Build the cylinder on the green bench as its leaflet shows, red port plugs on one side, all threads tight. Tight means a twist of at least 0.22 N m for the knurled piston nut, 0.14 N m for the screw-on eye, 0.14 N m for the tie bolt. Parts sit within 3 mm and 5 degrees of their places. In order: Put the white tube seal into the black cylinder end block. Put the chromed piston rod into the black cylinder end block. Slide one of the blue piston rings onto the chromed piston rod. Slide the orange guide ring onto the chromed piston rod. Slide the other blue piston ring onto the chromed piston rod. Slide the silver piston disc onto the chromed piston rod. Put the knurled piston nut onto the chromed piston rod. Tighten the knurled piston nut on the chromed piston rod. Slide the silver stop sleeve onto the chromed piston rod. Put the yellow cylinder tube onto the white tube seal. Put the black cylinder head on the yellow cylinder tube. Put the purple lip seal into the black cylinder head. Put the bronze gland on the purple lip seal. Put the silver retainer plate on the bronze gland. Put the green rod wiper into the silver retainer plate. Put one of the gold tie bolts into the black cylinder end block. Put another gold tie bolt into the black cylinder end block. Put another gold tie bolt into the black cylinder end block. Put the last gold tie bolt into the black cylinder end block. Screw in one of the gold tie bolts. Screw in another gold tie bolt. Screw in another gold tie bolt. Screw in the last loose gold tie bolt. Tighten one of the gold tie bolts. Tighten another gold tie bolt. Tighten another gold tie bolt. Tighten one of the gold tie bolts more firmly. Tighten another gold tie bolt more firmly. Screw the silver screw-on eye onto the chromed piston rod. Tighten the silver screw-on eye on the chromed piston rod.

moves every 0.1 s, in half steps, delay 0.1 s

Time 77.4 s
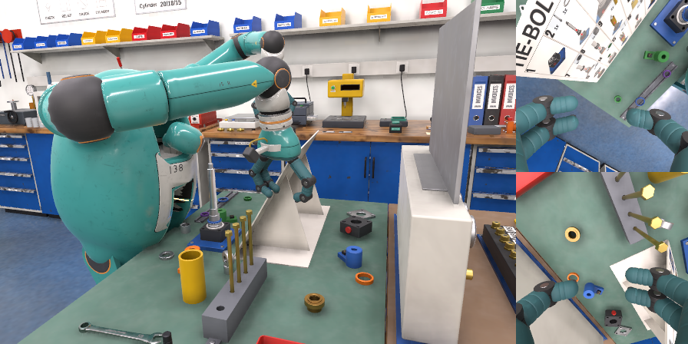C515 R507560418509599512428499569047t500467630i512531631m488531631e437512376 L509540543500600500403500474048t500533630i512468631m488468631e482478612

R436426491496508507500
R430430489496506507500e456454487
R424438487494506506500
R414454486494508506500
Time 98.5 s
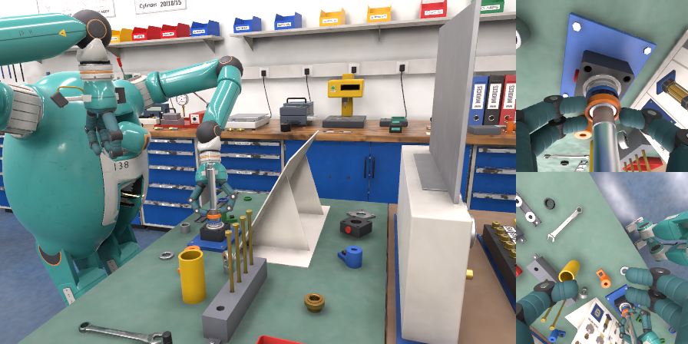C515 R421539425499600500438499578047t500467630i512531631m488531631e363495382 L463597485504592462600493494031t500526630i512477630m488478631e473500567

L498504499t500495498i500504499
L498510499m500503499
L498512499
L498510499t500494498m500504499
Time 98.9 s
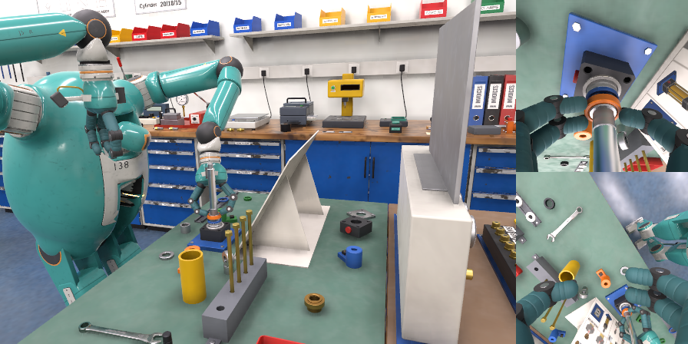C515 R421539425500600500438500578047t500467630i512531631m488531631e363495382 L463598485504592462600493494031t500526630i512477630m488479631e473500567

Lt500493497i500505498
Lm500505498
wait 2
Lt500496498i500503499m500502499
Lt500499500i500500501m500500501
Lt500502500i500498500m500498500
Lt500503500i500497500m500497500
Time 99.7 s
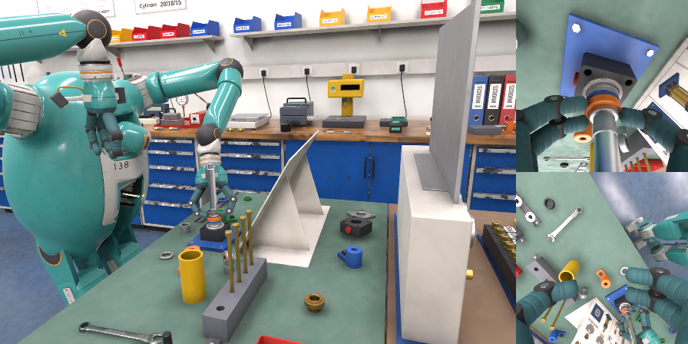C515 R421539425499600500438499578047t500467630i512531631m488531631e363495382 L463599485504592462600493494031t500526630i512477630m488479632e473501567

Lt500505500i500495500m500495500
Lt500508501i500492501m500490500
L502500501i500493500m500491499
Lt500503500m500494499
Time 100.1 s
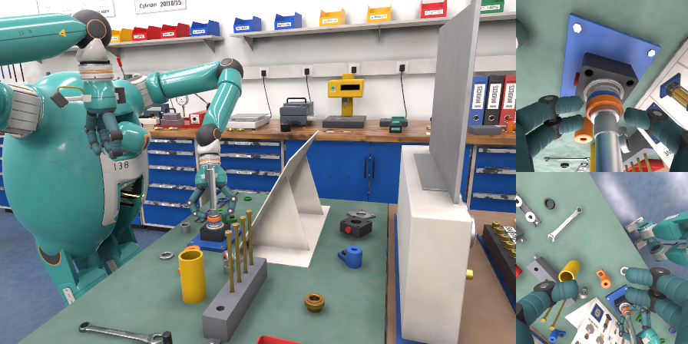C515 R421539425500600500438499578047t500467630i512531631m488531631e363495382 L462599485504592462600493494044t500533630i512471631m488472632e473502567

Lt500500499i500498500
hold
Lt500499500
Lt500499500
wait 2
L502492511500502506500
L503482522500504513500
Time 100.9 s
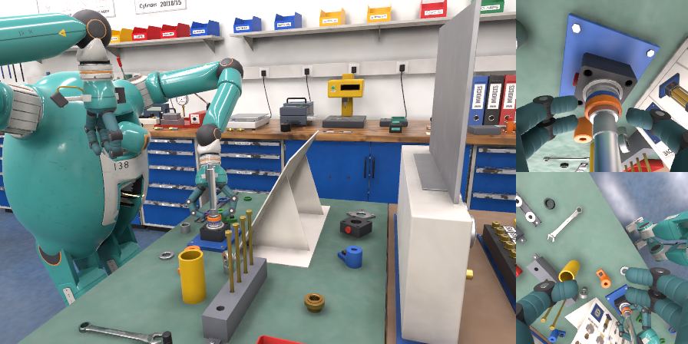C515 R421539425500600500438499578047t500467630i512531631m488531631e363495382 L463599485503592462600494494048t500533629i512468631m488468631e473501567

L501476528499504510500
L501472534500504506500
L502466549
L503462565500502500500e483466568
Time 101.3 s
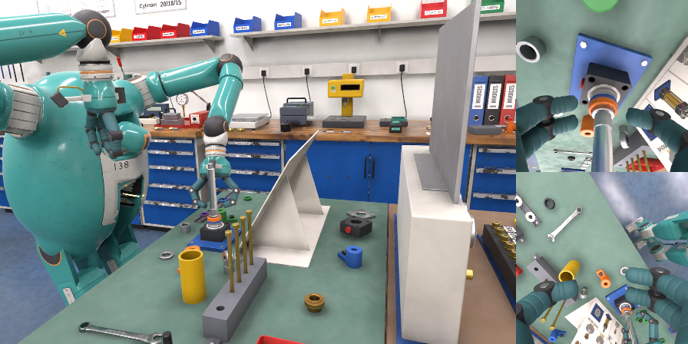C515 R421539425500600500438499578047t500467630i512531631m488531631e363495382 L463593492497592462600500491048t500533629i512468631m488468631e473498575

L502478581502506501500e480474578
L498496592504508499500e479488581
L494508597504510499500e475498585
L494510597504510499500e470500583
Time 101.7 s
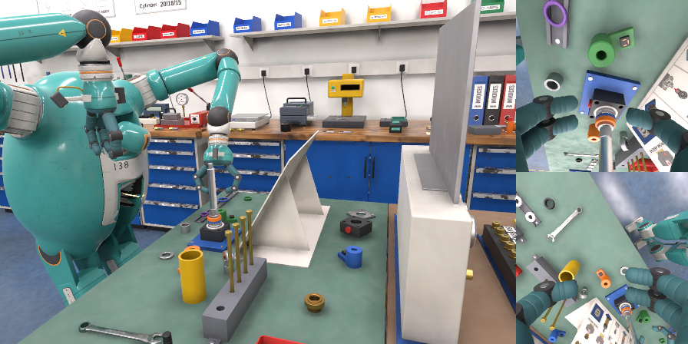C515 R421540425499600500438499578047t500467630i512531631m488531631e363495382 L463589511496593463599499486048t500533629i512468631m488468631e468492592

L495510595504510499500e464500581
L495510595506510500500e460502575
L494512597506510500500e455504578
L496512598504510499500e448504577
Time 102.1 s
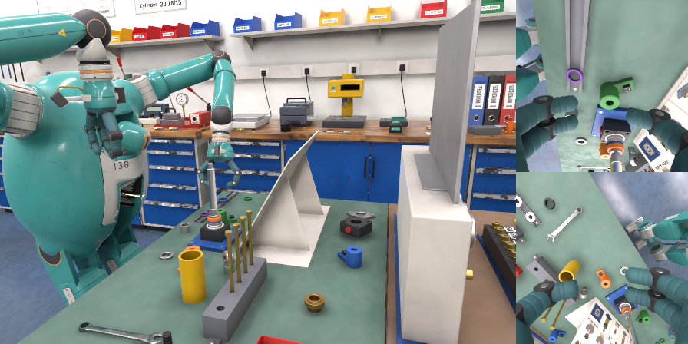C515 R421539425500600500438500578047t500467630i512531631m488531631e362495382 L462591533493594467598499479048t500533629i512468631m488468631e461492610

L496512598504510499500
L496510594504512499500
L493516589504510499500
L494524578504508499500
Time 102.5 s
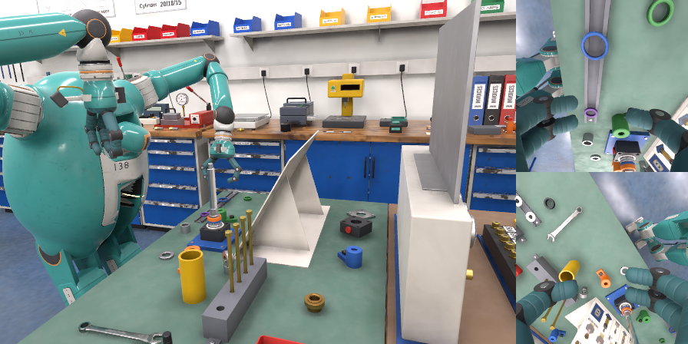C515 R421539425500600500438500578047t500467630i512531631m488531631e363495382 L461594554491595470596500471048t500533629i512468631m488468631e448494627

L498532550504506499500
L499536521
L499524504502502501500
L500508500
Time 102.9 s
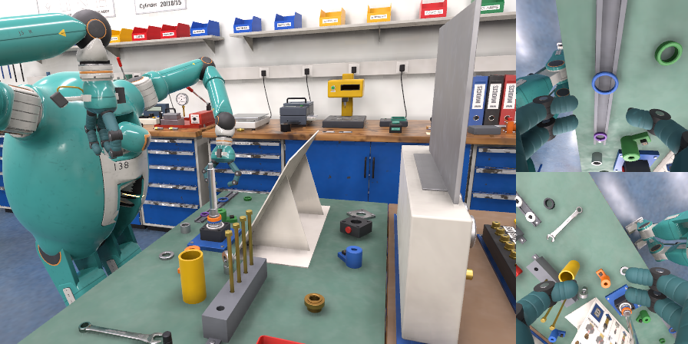C515 R421539425499600500438499578047t500467630i512531631m488531631e363495382 L460601563490596472595500468048t500533629i512468631m488468631e443497633

hold
hold
L503518499
L503536497
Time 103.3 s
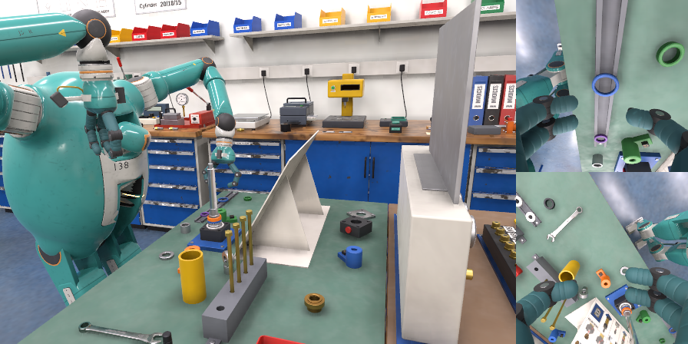C515 R421539425500600500438500578047t500467630i512531631m488531631e363495382 L460602563490596472595500467048t500533629i512468631m488468631e444497632

L503540497
L503536499e515524494
L502530501e509526499
L500524500e507518498
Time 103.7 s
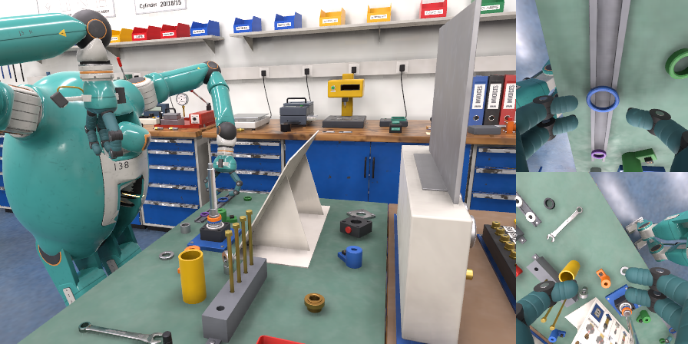C515 R421539425500600500438500578047t500467630i512531631m488531631e363495382 L461610563490596472595500467048t500533629i512468631m488468631e448501629

L500518500
L503510499
L500508500
hold
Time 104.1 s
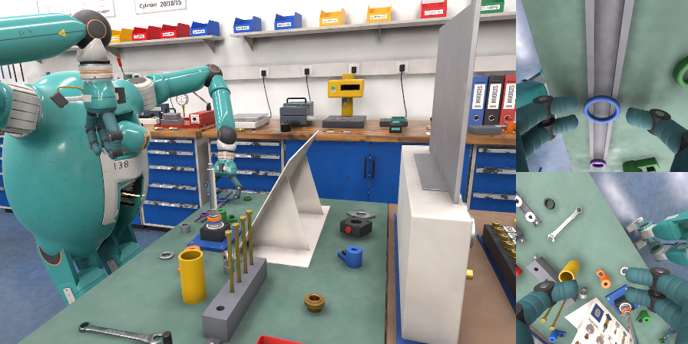C515 R421540425499600500438499578047t500467630i512531631m488531631e363495382 L461614563490596472594500467048t500533629i512468631m488468631e450504629

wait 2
Lt500496500i500505500m500505500
hold
Lt500496500i500505500m500505500
Lt500494500i500505500m500505500
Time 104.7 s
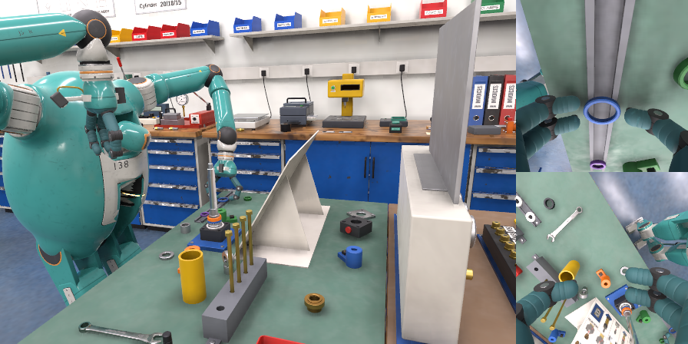C515 R421539425500600500438499578047t500467630i512531631m488531631e363495382 L461614563490596472595500467042t500531630i512471631m488471631e450504628

Li500505500m500505500
Lt500496500i500505500m500505500
Lt500497500i500505500m500505500
Lt500503500i500500499m500502500
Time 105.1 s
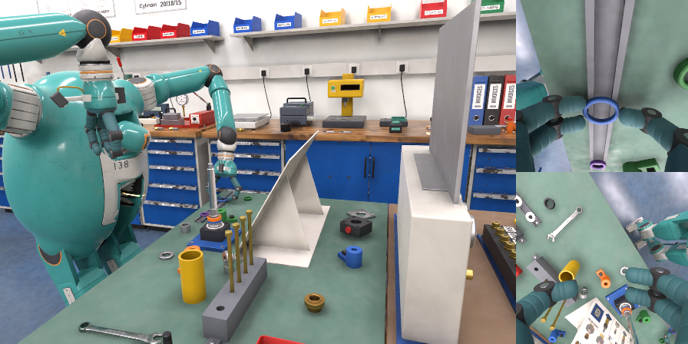C515 R421539425500600500438499578047t500467630i512531631m488531631e363495382 L461614563490596472595500467032t500526630i512476631m488476631e450504628

L499500502t500500499i500501499m500502499
Lt500497498i500503498m500503498
L500500500t500493498i500506499m500506498
Lt500494498
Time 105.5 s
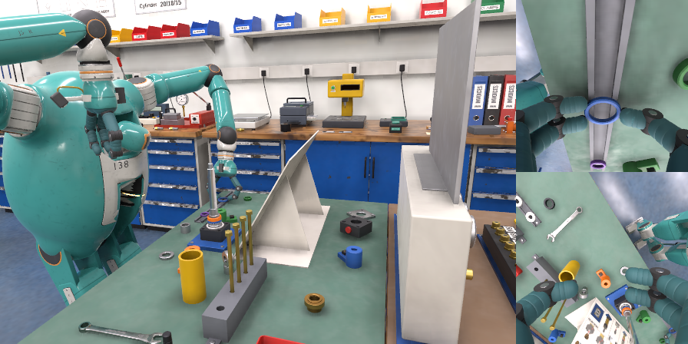C515 R421539425499600500438499578047t500467630i512531631m488531631e363495382 L461614563490596472595500467031t500526629i512478630m488478631e450504629

Lt500494498i500505499
hold
hold
L502494501
L502488501
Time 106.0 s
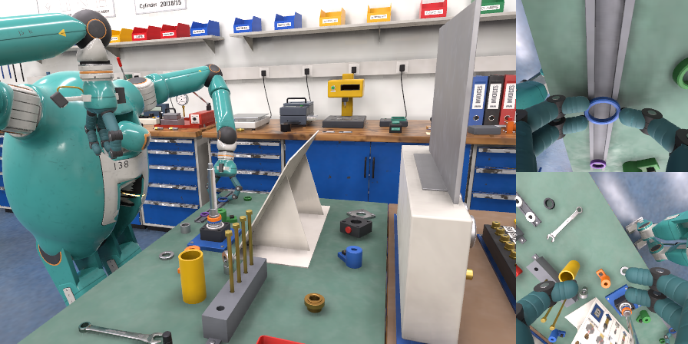C515 R421539425499600500438499578047t500467630i512531631m488531631e363495382 L461614563490596472595500467030t500526630i512479630m488478631e450504629

L500480500
L499474497
L500464487500502500500
L501456473
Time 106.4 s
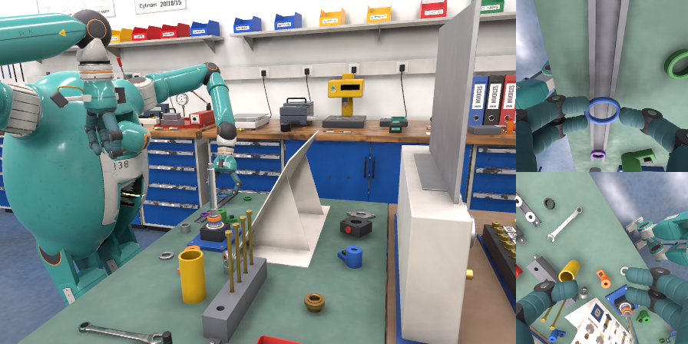C515 R421539425500600500438499578047t500467630i512531631m488531631e363495382 L461609562490596472594500467030t500526630i512479630m488478631e448502630

L502446452500504500500
L502438437500506500500
L503432429500508500500
L504430425500508500500e531472460
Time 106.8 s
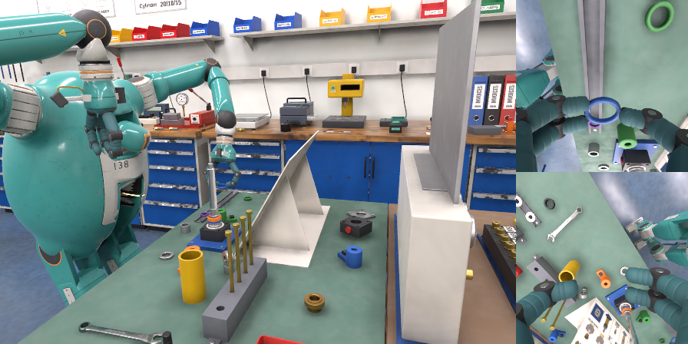C515 R421539425499600500438500578047t500467630i512531631m488531631e363495382 L461598553490596473593500464030t500526630i512479630m488478631e449499628

L502428425500508500500e531468453
L499430428499508502500e526470454
L500426426498508499500
L499430428500508500500
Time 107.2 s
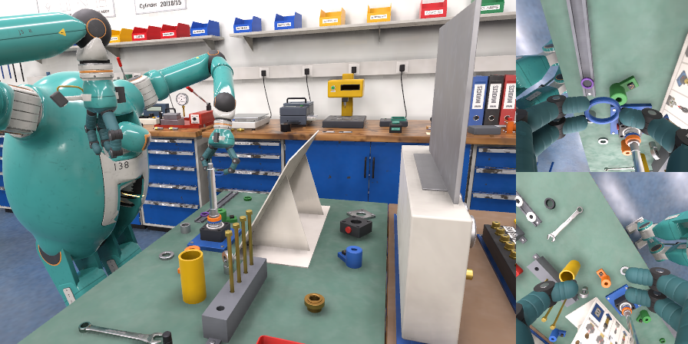C515 R421539425500600500438500578047t500467630i512531631m488531631e363495382 L462580535488596473591500458030t500526630i512480630m488478631e455492618

L500430426499508502500
L500430424499508502500
L500430424500508500500
L502432425500508500500e514464435
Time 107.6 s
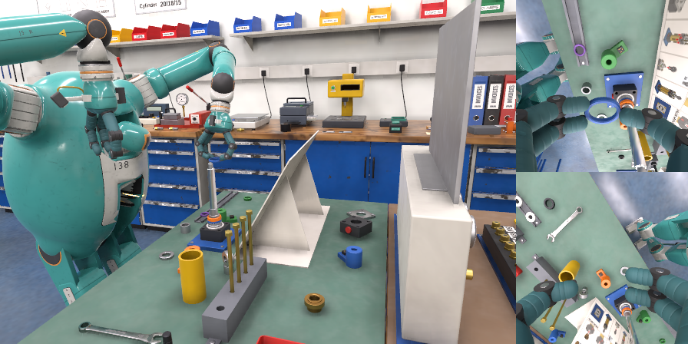C515 R421539425499600500438499578047t500467630i512531631m488531631e363495382 L461564518486596474588500453030t500526630i512480630m488478631e460486606

L506446415498508499500
L507464405498508499500
L506484403500508500500
L504496406500508500500
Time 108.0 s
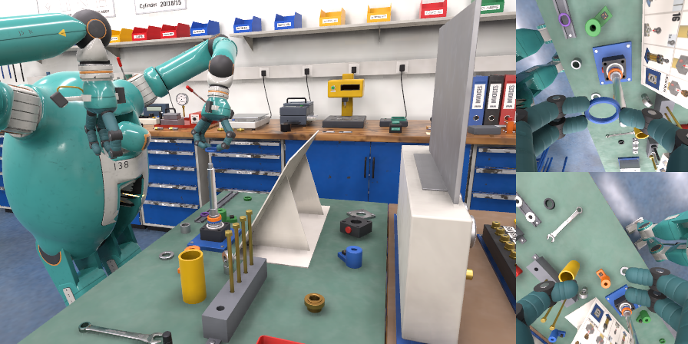C515 R421539425499600500438500578047t500467630i512531631m488531631e363495382 L462554499485596475585500447030t500526630i512480630m488478631e464480589

L502508431
L503514459498502499500
L502510482498502499500
hold
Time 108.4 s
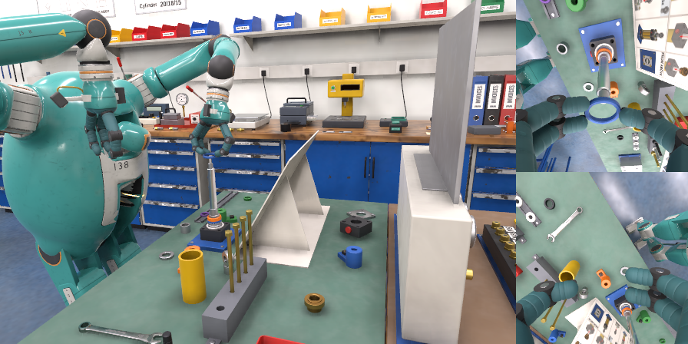C515 R421539425500600500438500578047t500467630i512531631m488531631e363495382 L463555486483596476583500444030t500526630i512480630m488478631e467482573

hold
L502500501
L502502501
L499512502496500494500
L497522503493500489500
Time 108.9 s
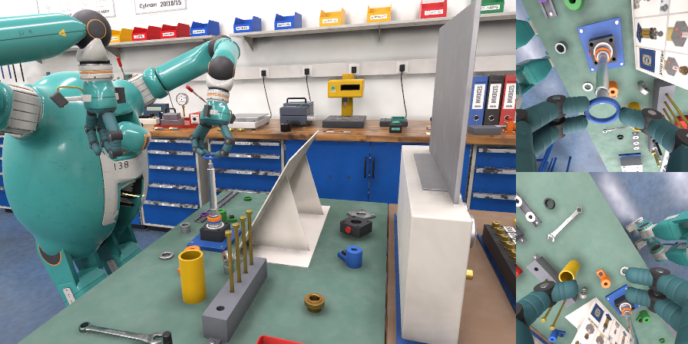C515 R421539425500600500438499578047t500467630i512531631m488531631e363495382 L463556485484596475583499444030t500526630i512480630m488478631e468483573

L497528503
L497534501
L500540500499500502500
L502542501497500503500
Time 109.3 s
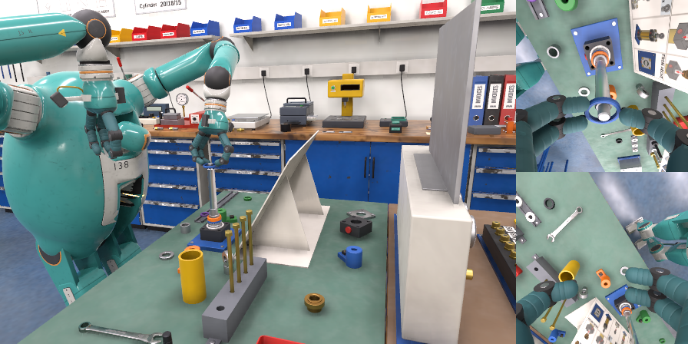C515 R421539425500600500438499578047t500467630i512531631m488531631e363495382 L463563486488595473583494444030t500526630i512480630m488478631e468484574

L501548503494500504500e509524503
L501556503492500506500
L502562501490500505500
L502564501492500504500
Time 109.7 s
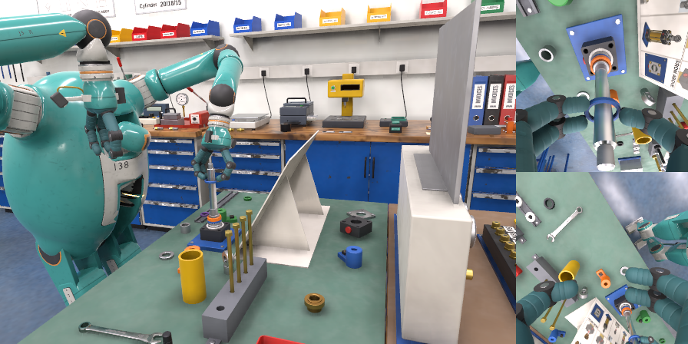C515 R421539425500600500438499578047t500467630i512531631m488531631e363495382 L463574486484593468583495444030t500526630i512480630m488478631e471490574

L497562501
L496558501
L497548501
L500536500
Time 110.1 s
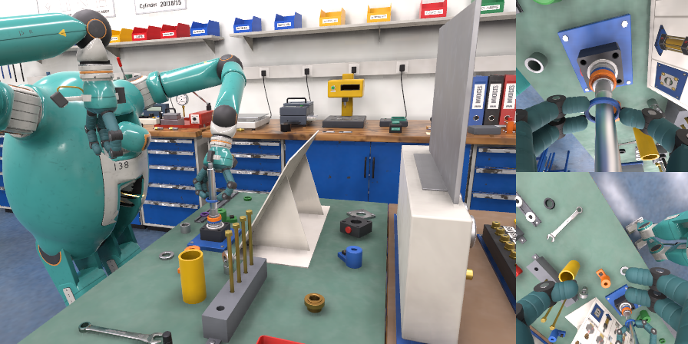C515 R421539425500600500438500578047t500467630i512531631m488531631e363495382 L462588486483593466583495444030t500526630i512480630m488478631e473498573

L501526498
L501520498
L502516501
L500514500
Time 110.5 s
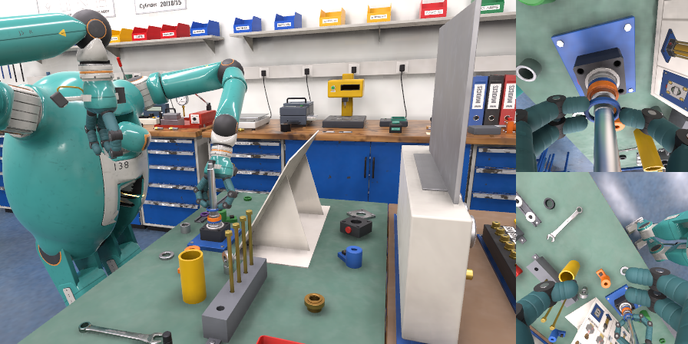C515 R421539425500600500438500578047t500467630i512531631m488531631e363495382 L463593486483592466583494444030t500526630i512480630m488478631e474502571

L500508500
hold
L500500500
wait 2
L501502498
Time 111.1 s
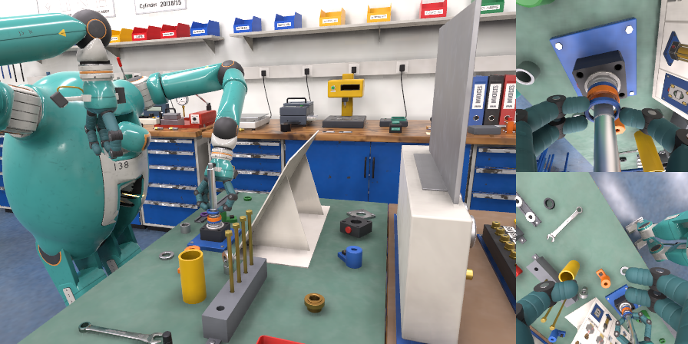C515 R421539425500600500438499578047t500467630i512531631m488531631e363495382 L463595486483593466583495444030t500526630i512480630m488478631e474503571

L501504498
L501504498
L503504499
L503506499
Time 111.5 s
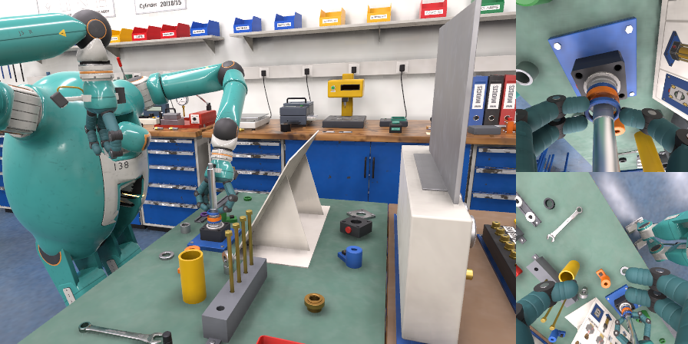C515 R421539425499600500438499578047t500467630i512531631m488531631e363495382 L463595486483593466583495444030t500526630i512480630m488478631e474504571

L500506500
L500506500
L500506500
L500508500
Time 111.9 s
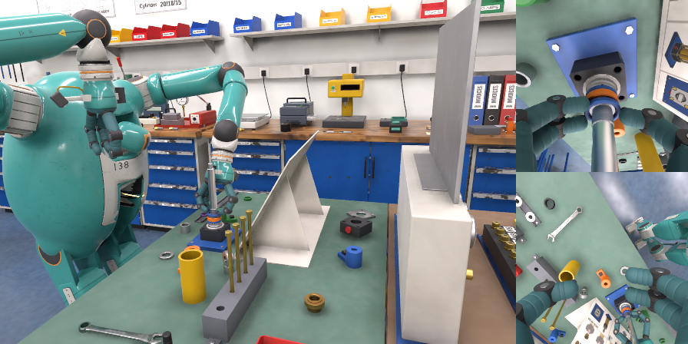C515 R421539425500600500438500578047t500467630i512531631m488531631e363495382 L463596485483592466583495444030t500526630i512480630m488478631e474505570

L500498500
hold
hold
hold
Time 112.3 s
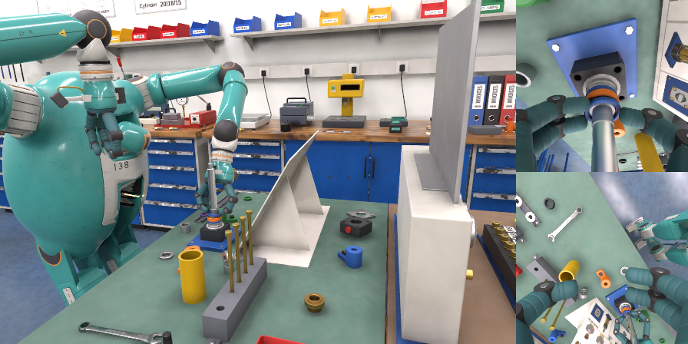C515 R421539425500600500438499578047t500467630i512531631m488531631e363495382 L463596486483593466583494444030t500526630i512480630m488478631e474505570

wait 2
L500502500
hold
L498506499t500493497i500503500m500506497
L498508499
L500506500
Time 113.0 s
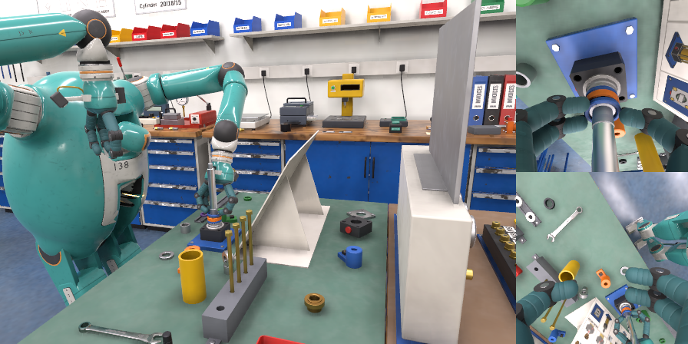C515 R421539425500600500438500578047t500467630i512531631m488531631e363495382 L463597485483593466583494444030t500526630i512480630m488478631e474505570

L500506500
hold
hold
L500500500
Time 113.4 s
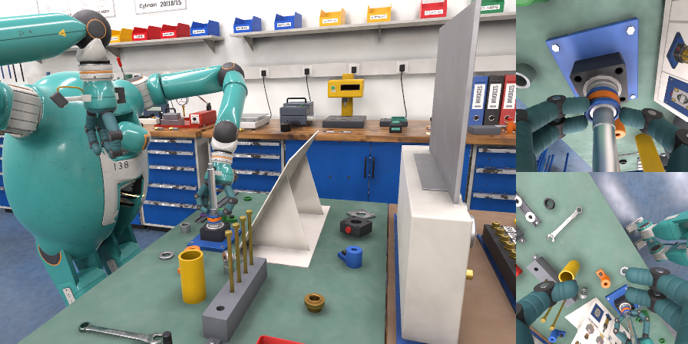C515 R421539425500600500438499578047t500467630i512531631m488531631e363495382 L463597485483593466583494444030t500526630i512480629m488478631e474505570

hold
hold
hold
L500500500
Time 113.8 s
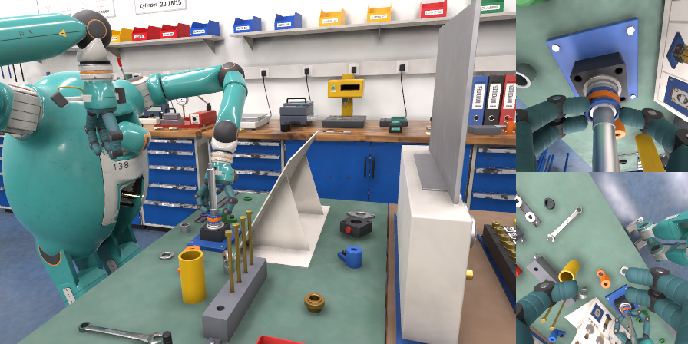C515 R421539425499600500438499578047t500467630i512531631m488531631e363495382 L463597486483593466583495444030t500526630i512480630m488478631e474505570

hold
hold
hold
Lt500495497i500501500m500504498
L500504500t500498499m500501499
